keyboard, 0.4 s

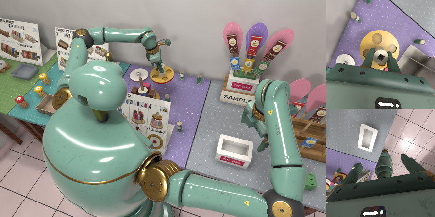R 272 671 387, 0 100 0, 24 0 -97, 110. L -60 799 894, 27 96 1, 1 1 -100, 35. Base. Camera 1049, -5 79 61, 100 6 0

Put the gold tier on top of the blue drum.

L> a77 r51 s21 q2 x10
